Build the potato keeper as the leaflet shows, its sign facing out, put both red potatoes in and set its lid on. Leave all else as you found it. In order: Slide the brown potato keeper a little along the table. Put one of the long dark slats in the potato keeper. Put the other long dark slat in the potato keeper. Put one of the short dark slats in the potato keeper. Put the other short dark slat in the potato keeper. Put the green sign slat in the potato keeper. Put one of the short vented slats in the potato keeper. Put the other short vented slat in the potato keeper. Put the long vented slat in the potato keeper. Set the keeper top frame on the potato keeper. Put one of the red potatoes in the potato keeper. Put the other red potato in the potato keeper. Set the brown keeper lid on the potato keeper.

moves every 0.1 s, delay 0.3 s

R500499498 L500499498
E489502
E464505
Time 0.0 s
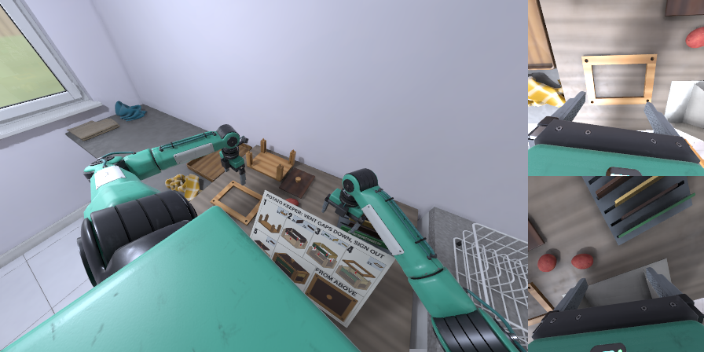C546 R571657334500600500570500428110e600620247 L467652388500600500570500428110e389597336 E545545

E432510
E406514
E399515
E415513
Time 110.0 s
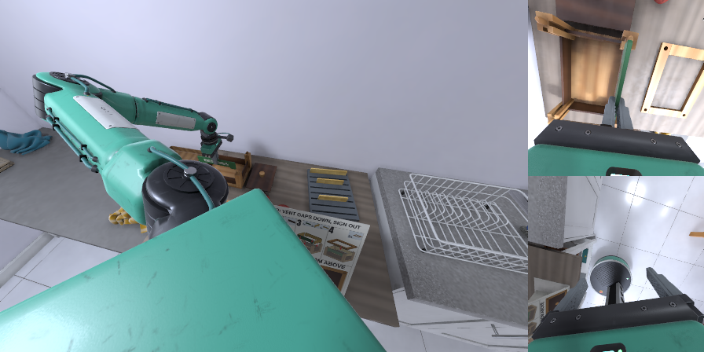C549 R623622206500600500521500402110e614569113 L442656403500600500475500403005e392550342 E558548

hold
L499499499
hold
hold
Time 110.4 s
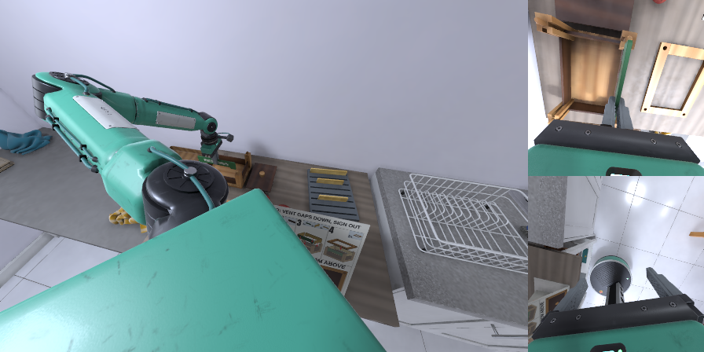C549 R623622206500600500521500402110e614569113 L442655403500600500474500403005e392550342 E558548

L500502497500499500500
L500505495
L500506496
L500505498500500499500
L499505499
L499504498
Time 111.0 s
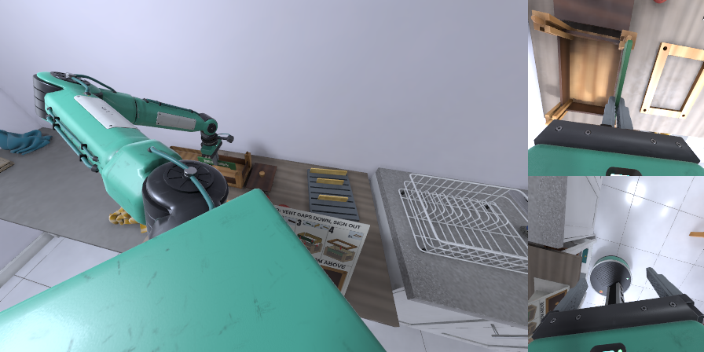C549 R623622206500600500521500402110e614569113 L442657402499600500475500403005e392550343 E558548

hold
hold
L500499499
hold
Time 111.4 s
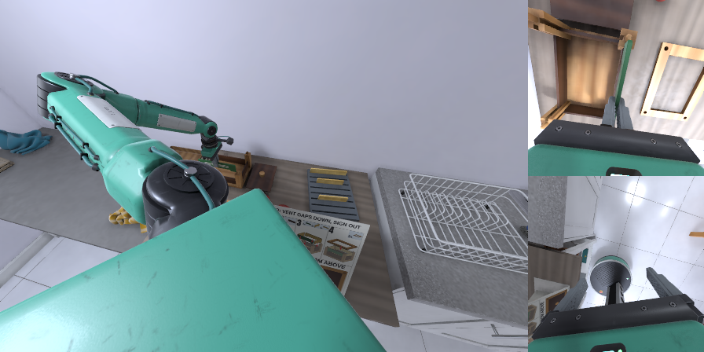C549 R623622206500600500521500402110e614569113 L442659402500600500475500403005e393551343 E558548

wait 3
L501498498
hold
L500499499
hold
hold
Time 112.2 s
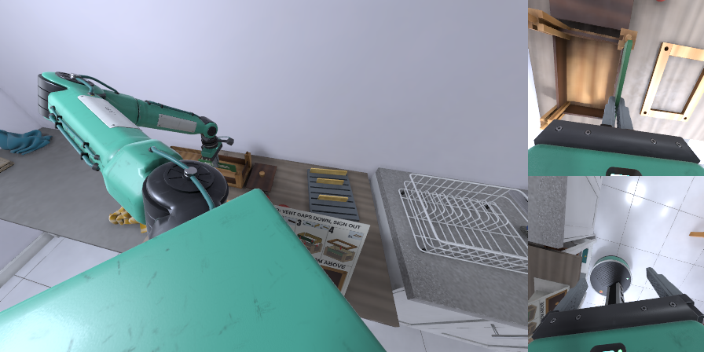C549 R623622206500600500521500402110e614569113 L442659402500600500475500403005e393551344 E558548

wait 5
L499500498
L499502498
L499503498
L500503499
L500503499
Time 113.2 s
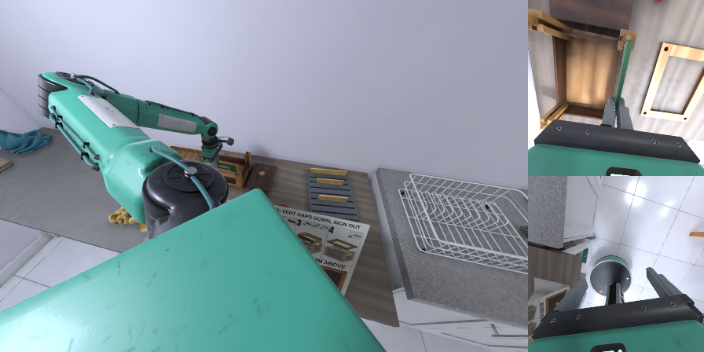C549 R623622206500600500521500402110e614569113 L442660402500600500475500403005e393551344 E558548

L499503499
L499502499e500504501
L499502499
L500501499
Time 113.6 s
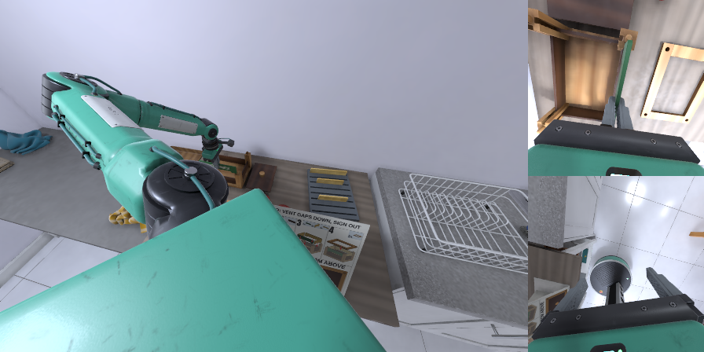C549 R623622206500600500521500402110e614569113 L442662402500600500475500403005e393551345 E558548

hold
hold
hold
hold
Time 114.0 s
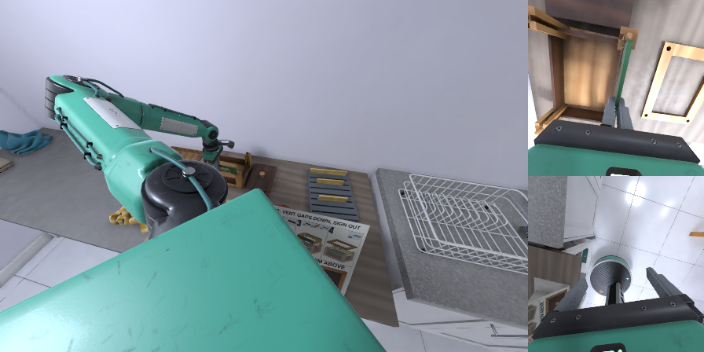C549 R623623206500600500521500402110e614569113 L442664402500600500475500403005e394553345 E558548

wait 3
L500502499
L500505499
L500509499
L501513499
L500514499500500501500
L500513499
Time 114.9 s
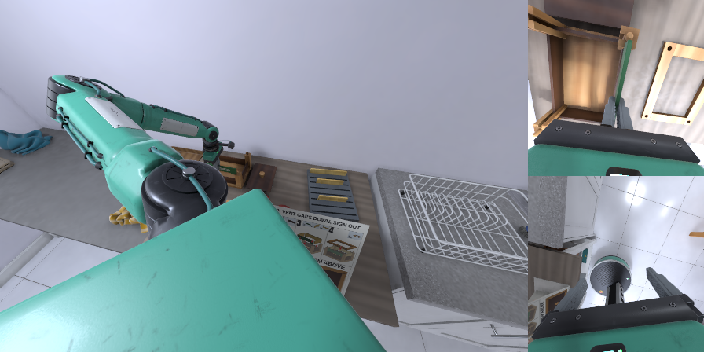C549 R623623206500600500521500402110e614569113 L442665402500600500475500403005e395553346 E558548

L500510499500500500500
L499506499
hold
hold
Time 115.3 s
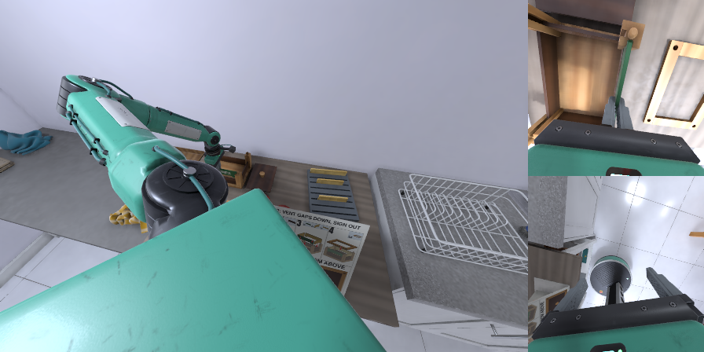C549 R623623206500600500521500402110e614569113 L442672402499600500475500403005e397554350 E558548

L500499499
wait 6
L500499499500500500519
hold
hold
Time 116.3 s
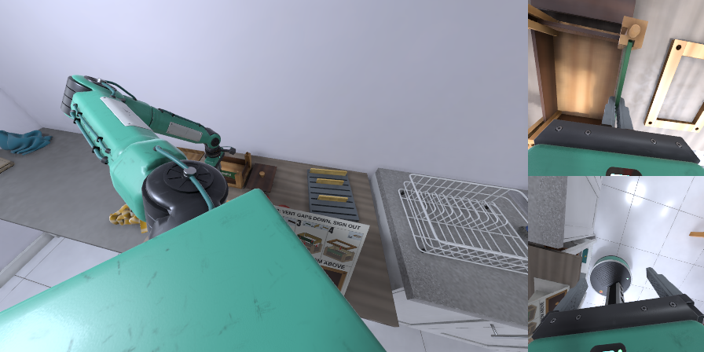C549 R623623206500600500521500402110e614569113 L442673402500600500475500403005e398555350 E558548

hold
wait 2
L499489498
L499478498
L501468498e488495485
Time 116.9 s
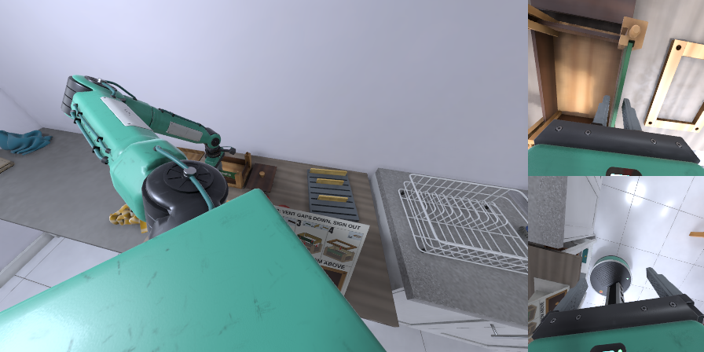C549 R623623206500600500521500402110e614569113 L442673402500600500475500403024e398555350 E558548

L506464498
L518471496500499500500
L531484494
L540494492500499500500
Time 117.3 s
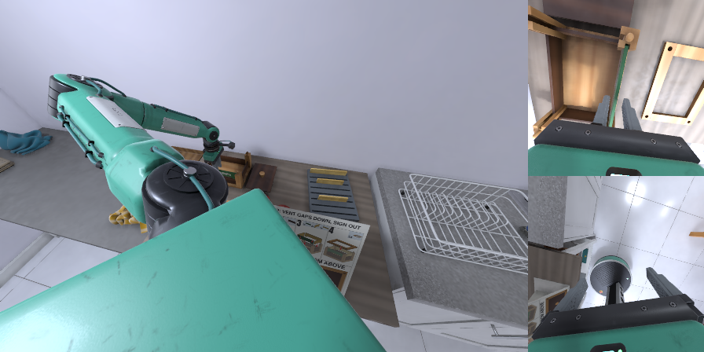C549 R623622206500600500521500402110e614569113 L443660402500600500475500403024e393552344 E558548

L543498490500498500500
L544499489
L544499488500499500500
L543499488500499499500
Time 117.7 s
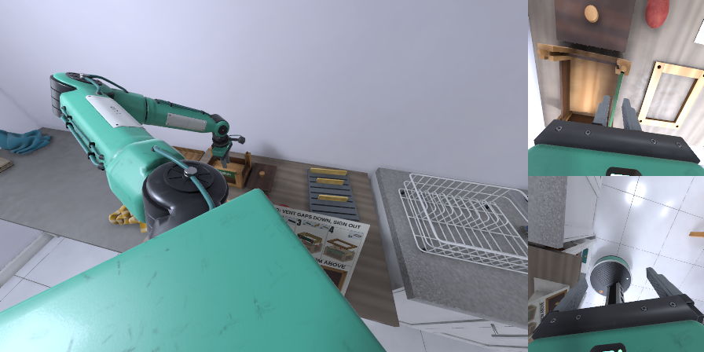C549 R623622206500600500521500402110e614569113 L459656399500600500477500403024e397553349 E558548

L541500489500498500500
L542500490
L543501489500499500500
L544501489500499499500
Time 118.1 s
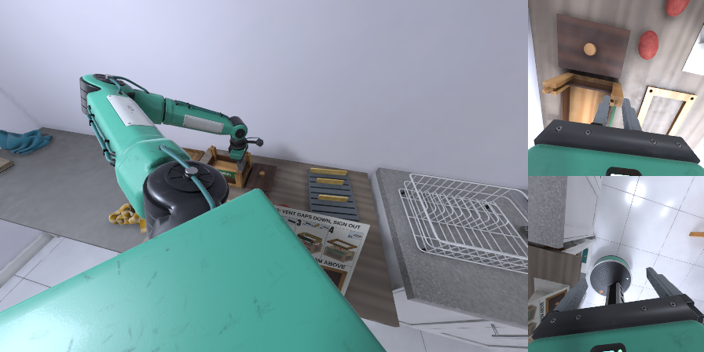C549 R623622206500600500521500402110e614569113 L478656394499600500479500402024e405556357 E558548

L544500489500499499500
L545499489500498500500
L546498490
L545498489500499500500
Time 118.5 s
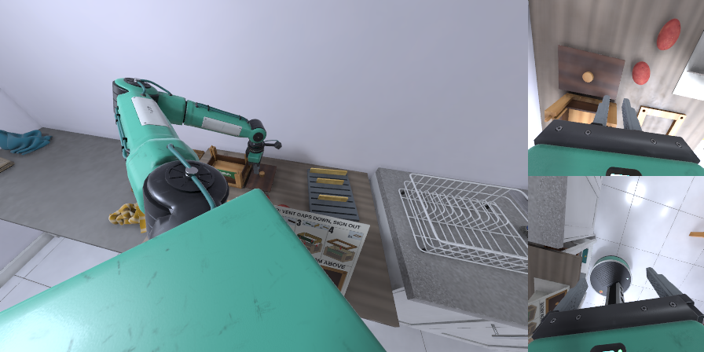C549 R623622206500600500521500402110e614569113 L494657390500600500480500402024e413560364 E558548

L544499488500499499500
L544499488500498499500e538509516
L543500488
L545499489501499500500
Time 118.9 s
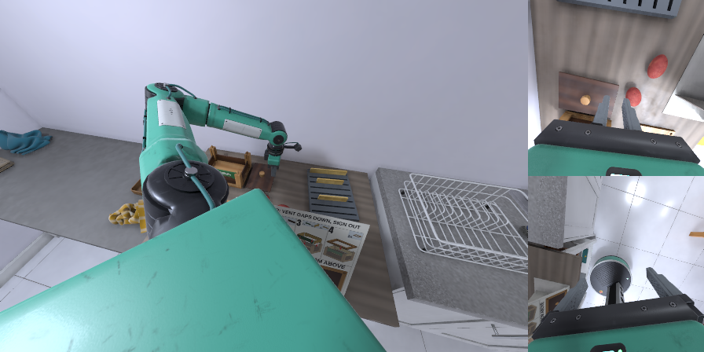C549 R623622206500600500521500402110e614569113 L517657385500600500483500402024e430568373 E558548

L544500488500499500500
L544499488500498499500
L544499489
L544499489501499500500
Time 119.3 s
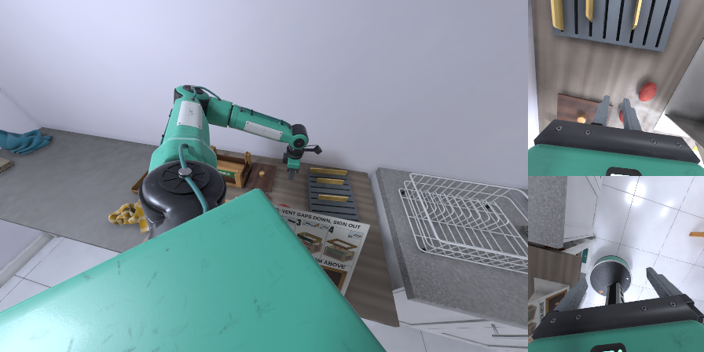C549 R623622206500600500521500402110e614569113 L534657381500600500485500401024e443570378 E558548

L544499489500499500500
L543501489500498499500
L542504489
L540509490e544508496
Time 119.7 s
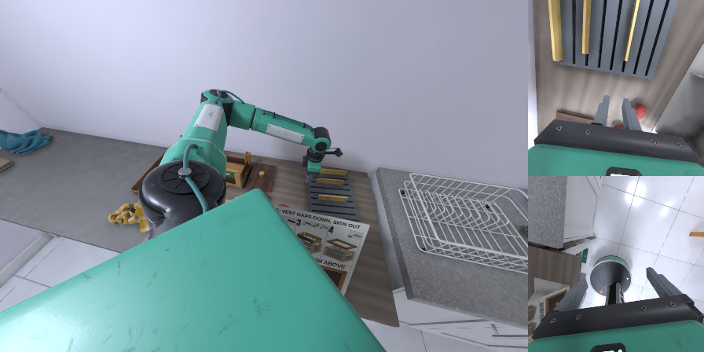C549 R623622205500600500521500402110e614569113 L555657376500600500487500401024e466575381 E558548

L538514491
L535521491
L532526491
L523527493
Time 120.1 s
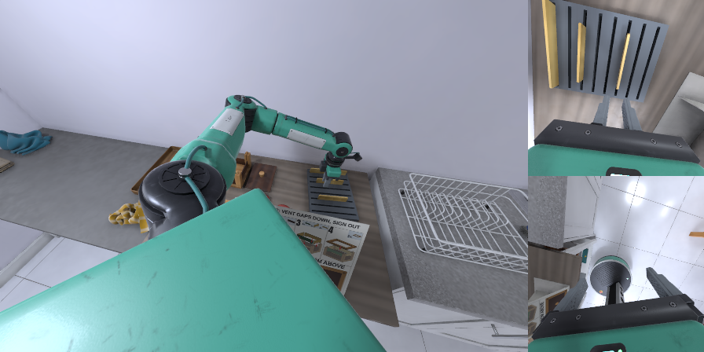C549 R623623205500600500521500402110e613569113 L573662372500600500488500401024e484580379 E558548

L512525496
L504522498
L500516500
L499509500
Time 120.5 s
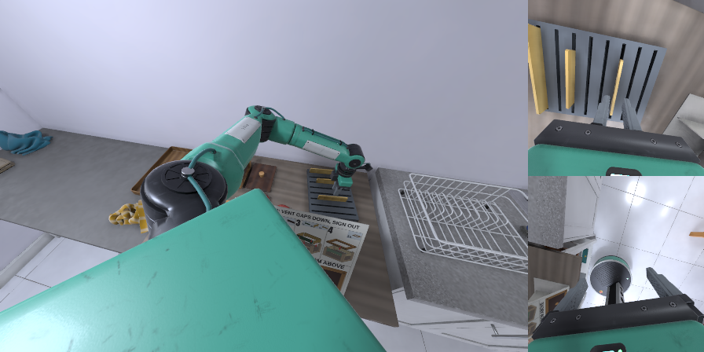C549 R623623205500600500521500402110e613569113 L583673369500600500488500401024e495587375 E558548

hold
hold
hold
hold
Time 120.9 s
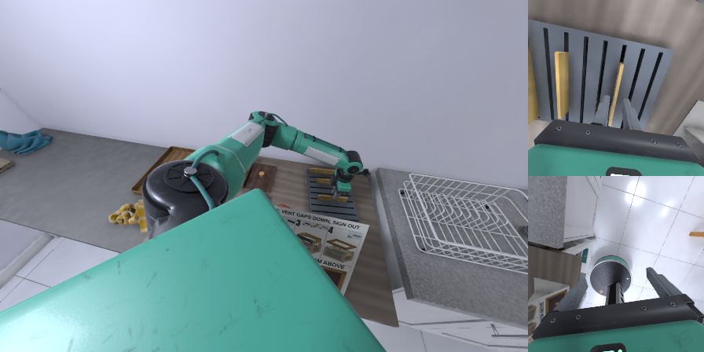C549 R623623205500600500521500402110e613569113 L584678369500600500488500401024e497589374 E558548

L498499500
hold
L498499500
hold
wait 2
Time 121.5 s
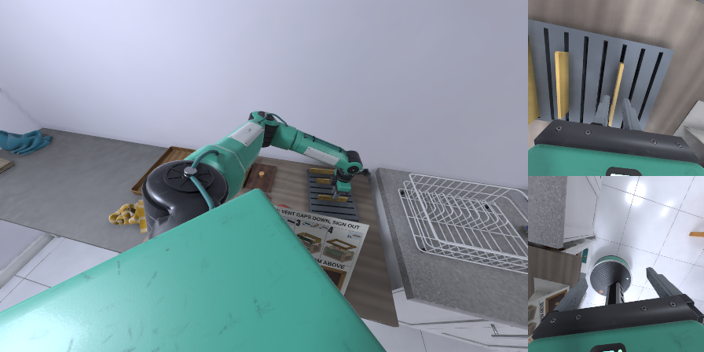C549 R623623205500600500521500402110e613569113 L584678369500600500488500401024e496589374 E558548

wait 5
L498507500e506501498
L497516500
L497519501500500500500
L497518502
L498511502
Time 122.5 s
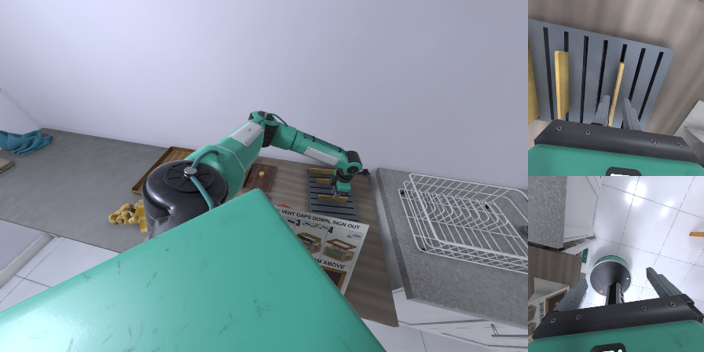C549 R623623205500600500521500402110e613569113 L583680369500600500488500401024e497590374 E558548

hold
hold
hold
L499499499500500500476
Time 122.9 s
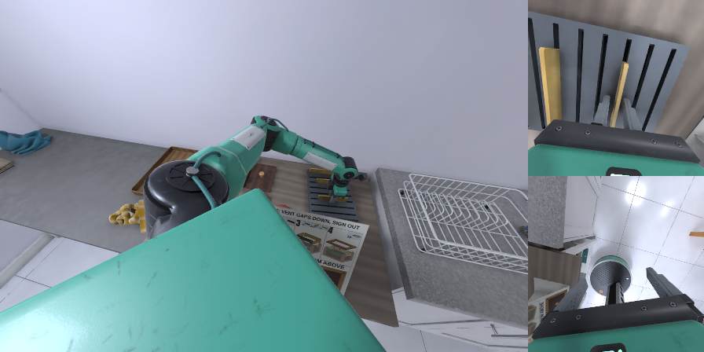C549 R623623205500600500521500402110e613569113 L583687370500600500488500401024e498593373 E558548

hold
hold
hold
hold
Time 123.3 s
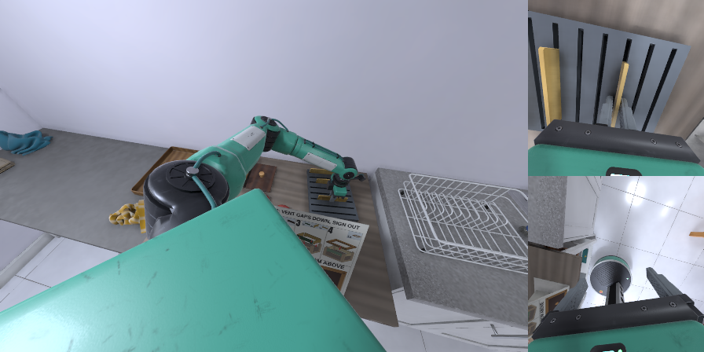C549 R623623205500600500521500402110e613569113 L583687370500600500488500401005e498593373 E558548

hold
L498490500
L498479501
L497467501
L493460502
L484459504e483479510
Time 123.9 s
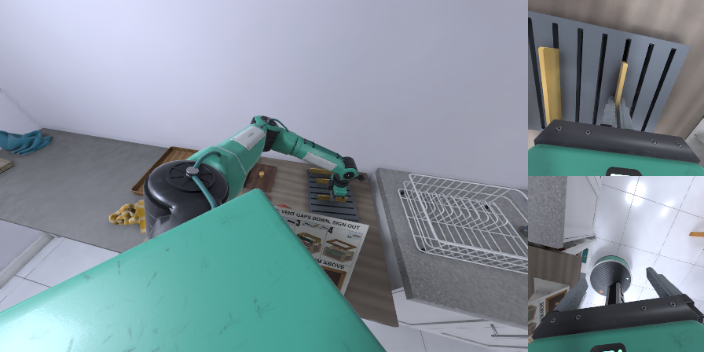C549 R623623205500600500521500402110e613569113 L583684369500600500488500401005e496591374 E558548

L474463506
L467466507
L465468508
L464472509
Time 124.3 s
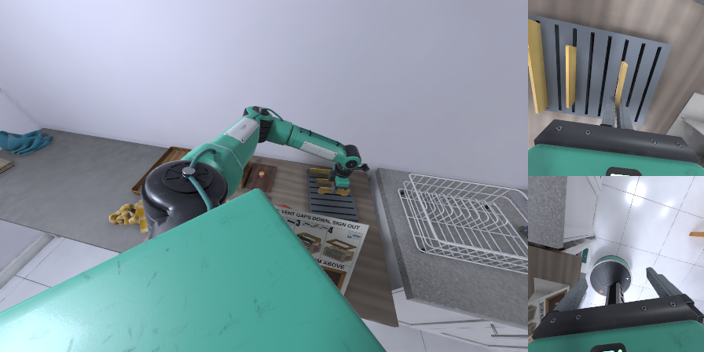C549 R623623205500600500521500402110e613569113 L578668371500600500488500401005e487582378 E558548

L463477510500498501500
L462483511500494501500
L460489512500490500500
L457494514500487500500
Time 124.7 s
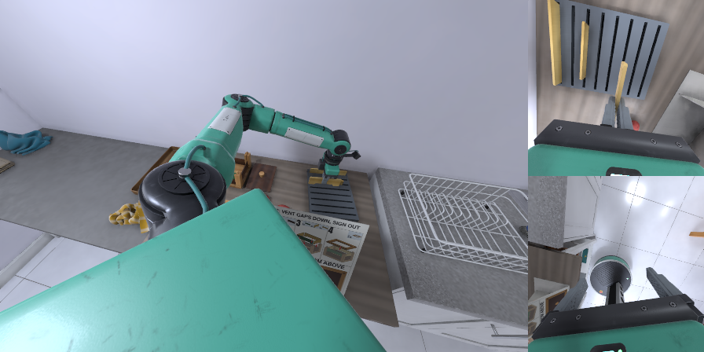C549 R623623205500600500521500402110e613569113 L563655375500600500489500401005e471576381 E558548

L455497516500487500500
L454498516500487500500
L453497516500487501500
L453498516500487501500
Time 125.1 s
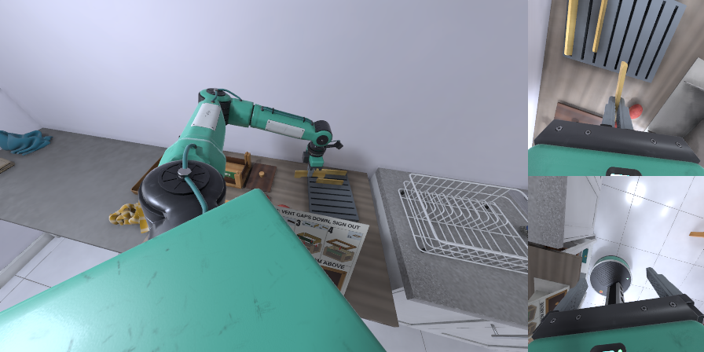C549 R623623205500600500521500402110e613569113 L548651380500600500502500400005e458573380 E558548

L455498515500487500500
L456499515500487500500
L455500515500487500500
L455500514500487500500
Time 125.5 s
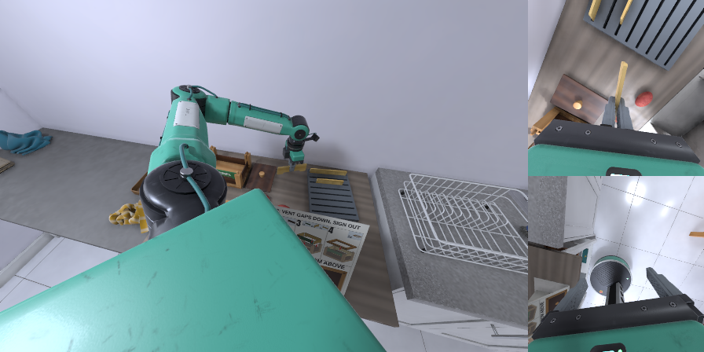C549 R623623206500600500521500402110e614569113 L526651388500600500524500403005e436568375 E558548

L455499514500487500500
L455499514500487501500
L455499515500487500500e474493484
L456499516500488500500
